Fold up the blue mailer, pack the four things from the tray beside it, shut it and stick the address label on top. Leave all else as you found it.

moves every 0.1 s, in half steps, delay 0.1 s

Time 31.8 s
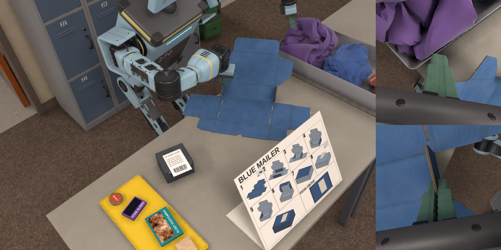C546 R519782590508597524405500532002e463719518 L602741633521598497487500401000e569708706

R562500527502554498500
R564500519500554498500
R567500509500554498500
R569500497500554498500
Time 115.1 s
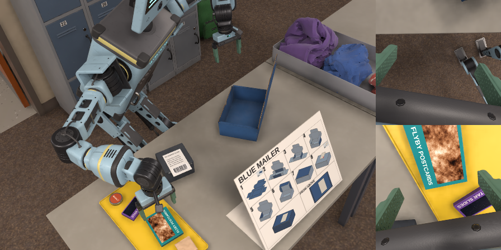C546 R451780420500600501415500447102e380723454 L525758608507599487412500452110e518699692

R507580475
R503564486498500500500
R501544494
R498522498
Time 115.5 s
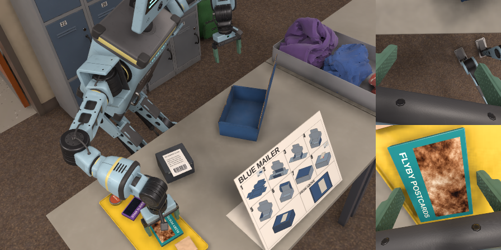C546 R452796415500600501415500447101e386725453 L525758608507599487412500452110e518699692

hold
hold
hold
R500500500500500500490
hold
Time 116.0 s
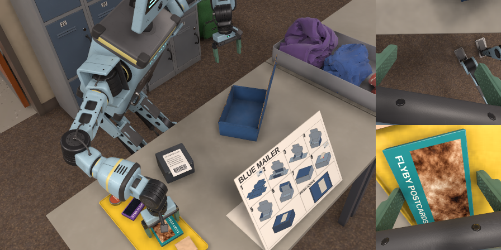C546 R452798415500600500415500447101e386726453 L525758608507599487412500452110e518699692

hold
hold
R500500500500500500489
hold
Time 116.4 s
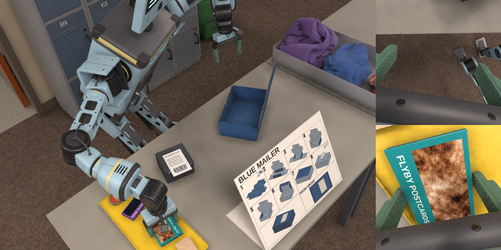C546 R452798415500600500415500447091e386726453 L525758608507599487412500452110e518699692

hold
hold
hold
R500500500500500500490
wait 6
R500446500
R504396504
R516386524500496500500e496478500
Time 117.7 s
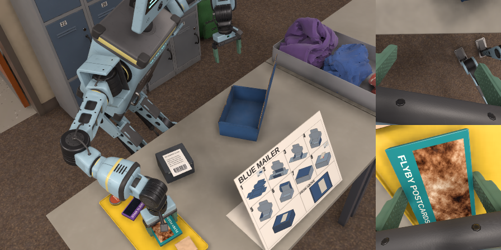C546 R452793415500600500415500447088e385725453 L525758608507599487412500452110e518699692

R531402549500492500500e506478497
R551436574500488500500e517484496
R563470593502486502500e529490493
R568484602502484502500e539486496 Le500502500
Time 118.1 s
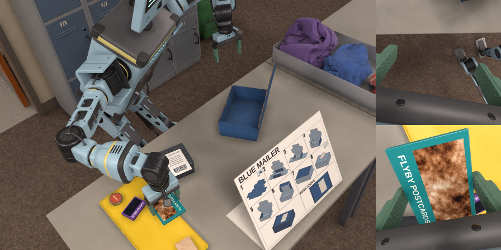C546 R458773425500600500418500443088e385721453 L525758608507599487412500452110e518699692

R568486604500484500500e543484496
R566488603500484498500e551484497
R566490601502484500500
R568488602502486500500
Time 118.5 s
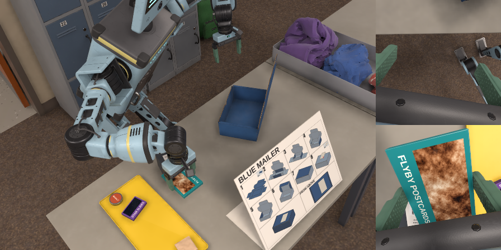C546 R473770447500600500426500433088e395718452 L525758608507599488412500452110e518699692

R568488604500486500500
R568488604500484500500
R564490601502484500500e581480514
R566492601502484498500e584478521
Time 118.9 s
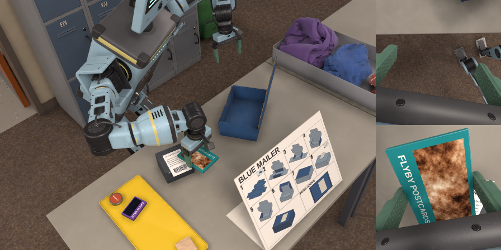C546 R488767471499600500434499425088e412714453 L525758608507599487412500452110e518699692

R568492600500484498500e588482527
R566498601500486500500e593484536
R568502602500486500500
R568504600500484498500
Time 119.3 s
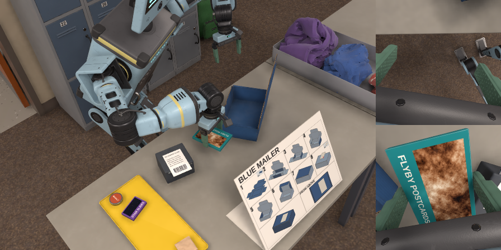C546 R502766494499600500443500418088e433710459 L525758608507599488412500452110e518699692

R568508602500484498500
R568508602500486500500
R568508600500486500500e585498573
R568508602502484498500e582500581
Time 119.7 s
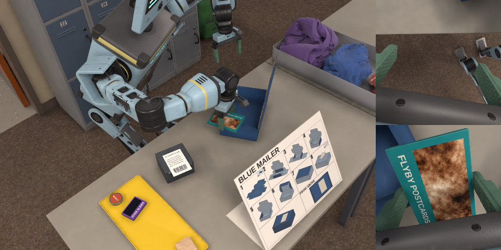C546 R517768516499600500453499412088e453710472 L525758608507599488412500452110e518699692

R566508601502484498500e574506584
R568508602500484498500e570510596
R565506593500486498500e562510597
R538506558500492498500
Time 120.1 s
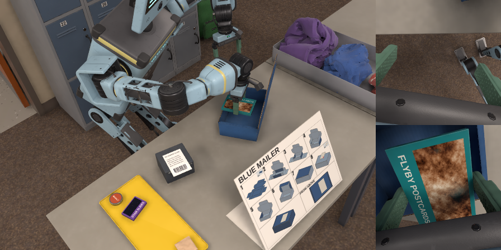C546 R532770539499600501464500407088e471711492 L525758608507599488412500452110e518699692

R512502517
hold
R501498494500500500500
R500500498
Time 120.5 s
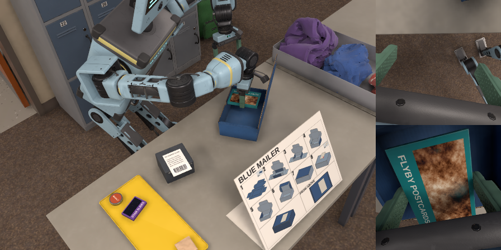C546 R537771547500600501467501405088e475712500 L525758608507599487412500452110e518700692

R500508500
R500542500
R500580498
R500598500
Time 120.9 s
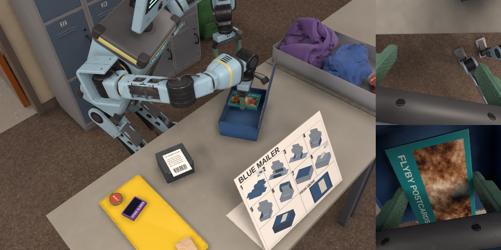C546 R537774547500600500468500405088e475714500 L525758608507599487412500452110e518700692

R500594500
R498574500
R498552500
R500528500
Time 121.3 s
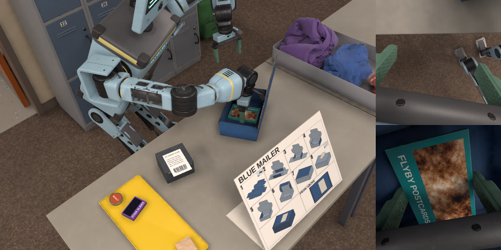C546 R537794547500600500468500405088e476725500 L525758608507599487412500452110e518700692

R500508500500500500514
R500500500
hold
R500500500500500500497
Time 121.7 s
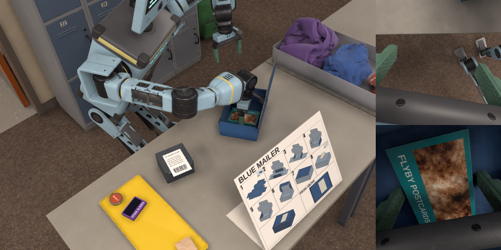C546 R537798547500600500468500405102e476727500 L525758608507599487412500452110e518700692

R500490500
R500444500
R500396498e493438491
R495376493500502500500
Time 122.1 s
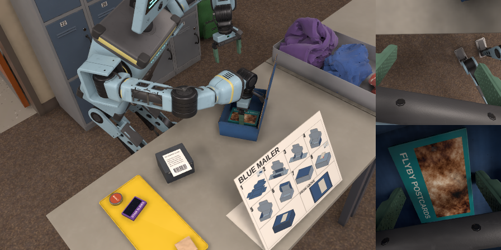C546 R537793547500600500468500405099e476724500 L525758608507599487412500452110e518700692

R486384480500508500500
R465416448500520502503
R446450418500532502500
R432478400500538502500
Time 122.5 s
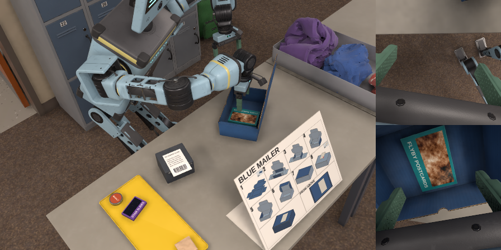C546 R535770543500600500463500407099e471711493 L525758608507599487412500452110e518699692

R429494394500542500494e423490410
R428502396500542502500e412492414
R427502394500542502500e411496424
R428500396500542502500e409504432
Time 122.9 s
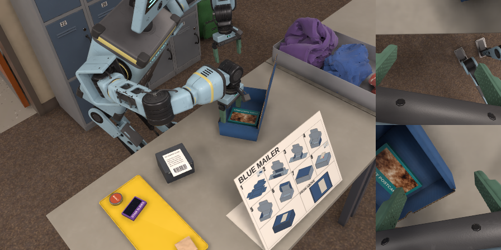C546 R518766518500600500434500425096e454708474 L525758608507599487412500452110e518699692

R428500396500542502500e406508440
R426502400500540502500e401508447
R419504405500542502503e398510455
R410508414500542502500e393514463
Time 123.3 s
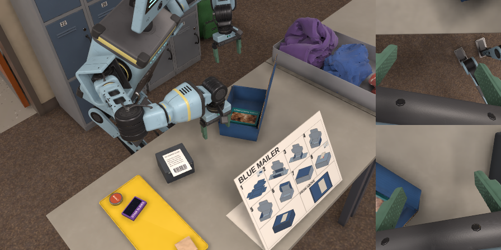C546 R502766495500600501414500449096e433709460 L525758608507599487412500452110e518699692

R402510421500542500494e384516470
R399512429500540500500
R397514431500540502500
R396516433500540502500
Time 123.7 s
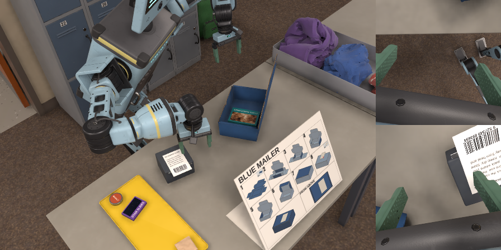C546 R481768477501600501402501479093e407713453 L525758608507599487412500452110e518699692

R396514433498540502500
R396514433500540502500
R396514433500540502503
R397514431500542502500
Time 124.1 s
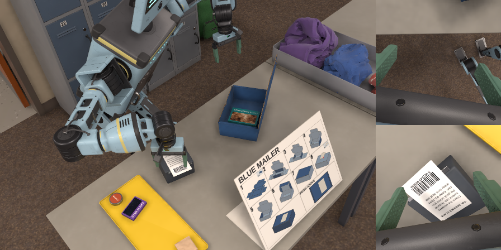C546 R458771462500600501401500510093e381721454 L525758608507599487412500452110e518699692

R397514431500542502494e407538541
R397514431500540502500e417538542
R404512438500536500500e431532541
R440508462498524502500
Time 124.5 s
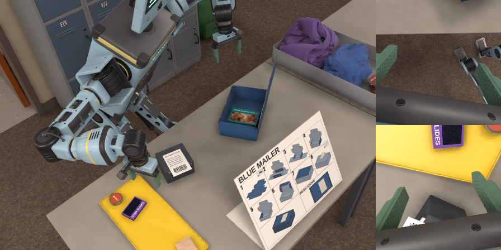C546 R435774446500600501409499541090e360730462 L525758608507599487412500452110e518699692

R481502488498508502500
hold
hold
hold
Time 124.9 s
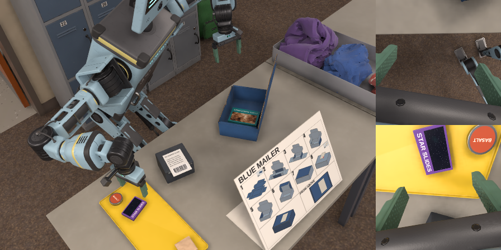C546 R427775441500600500414500551090e354732466 L525758608507599487412500452110e518699692

hold
R492534483500502500487
R483568468500502500479
R481584470500502500500e491506507
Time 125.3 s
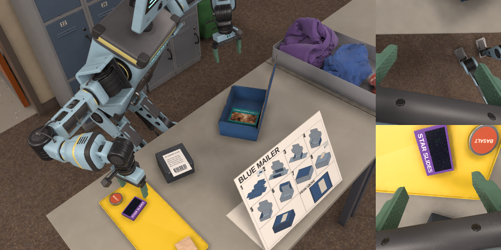C546 R427778440500600500414500551090e354732466 L525758608507599487412500452110e518699692

R484580478e493508505
R491562487
R498544496
R500522500
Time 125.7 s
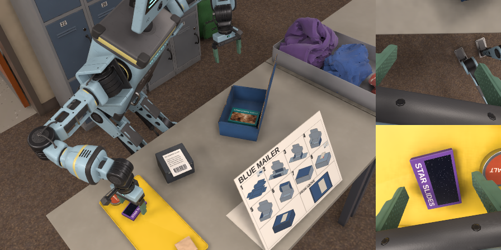C546 R423794434499600500414499552086e353733467 L525758608507599487412500452110e518700692

R500506500500502500500
hold
hold
R500500500500500500490
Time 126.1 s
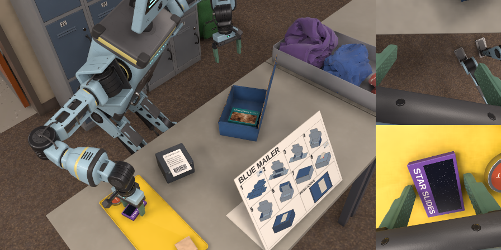C546 R423798434499600500415499552069e353732466 L525758608507599487412500452110e518699692

hold
hold
hold
R500500500500500500489
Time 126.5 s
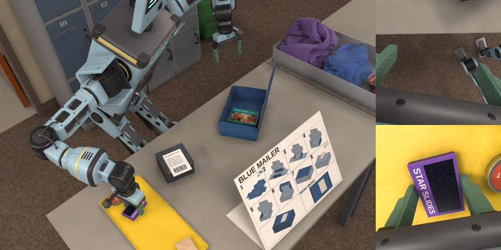C546 R423798434499600500415499552059e353732466 L525758608507599487412500452110e518699692

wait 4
R500500500500500500490
hold
hold
R500446500
R506394503500498500500e498504502
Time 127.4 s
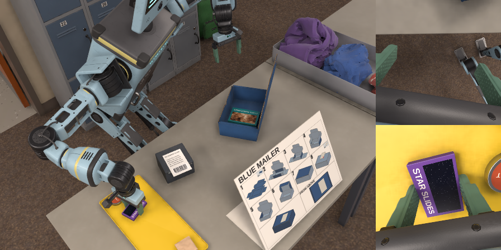C546 R423796434499600501415499552055e353732466 L525758608507599487412500452110e518699692

R526386519500488500500
R552402538500478500500
R577438554502470500500
R596470566502464500500
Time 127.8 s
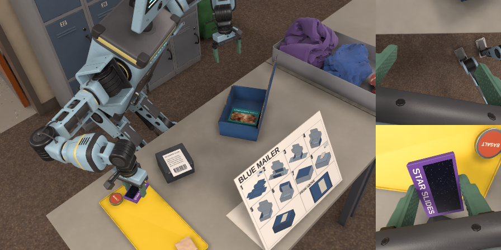C546 R431773440500600500409500542055e356731464 L525758608507599487412500452110e518699692

R601486573500460500500
R603490575500460500500
R603490573500460500500
R603490571500460498500e603464477
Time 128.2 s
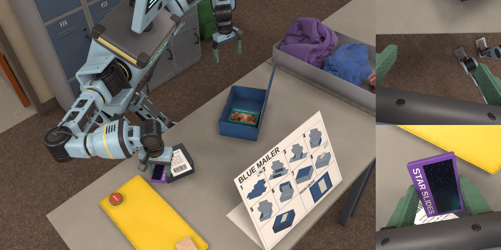C546 R454770456499600500401499514055e374724456 L525758608507599488412500452110e518699692

R601490571502460498500e608462485
R601488571502460498500e611460493
R601488571500460498500
R603488573500460498500
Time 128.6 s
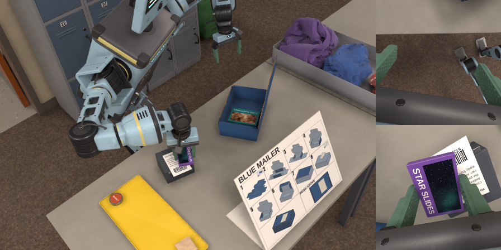C546 R476768472499600500402499482055e398715452 L525758608507599488412500452110e518699692

R601492577500462498500
R596494580500460500500
R589496588500460500500e613484538
R583502595500460498500e604484545
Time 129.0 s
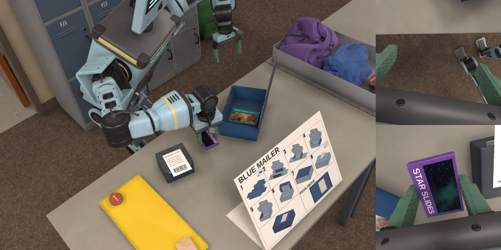C546 R496766488499600500410499457055e425710456 L525758608507599488412500452110e518700692

R574506598500460498500
R570508602502460498500
R572508602502460498500
R572508604500460498500
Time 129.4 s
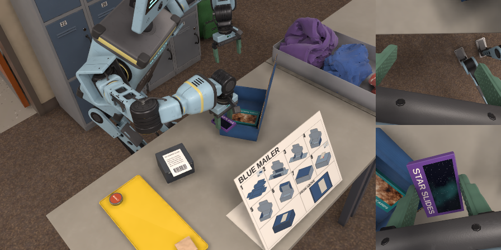C546 R515768513499600501430500429055e447709468 L525758608507599488412500452110e518700692

R572508604500462498500e584504581
R570508602500462498500e577502588
R570510604500460498500e576506598
R565508595500462498500
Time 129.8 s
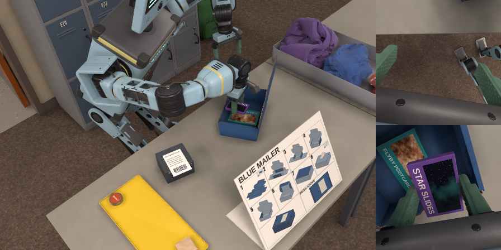C546 R530770536499600500455500411055e466710486 L525758608507599488412500452110e518699692

R540504558500478498500
R514502518
R500500496500500500500
R498498496500500500500
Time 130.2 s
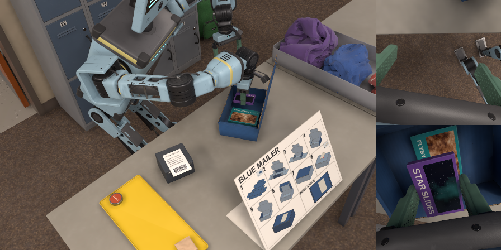C546 R537771547500600500468500405055e475712500 L525758608507599487412500452110e518699692

R500506498
R500538500
R500574498
R500588500
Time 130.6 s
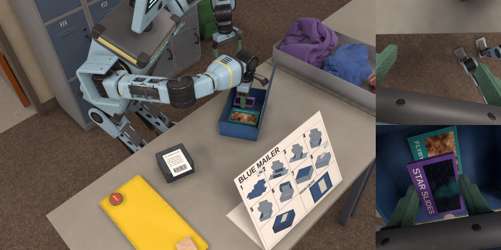C546 R537777547500600500468500405055e475714500 L525758608507599487412500452110e518699692

R500584500
R500568500
R500544500
R500522500
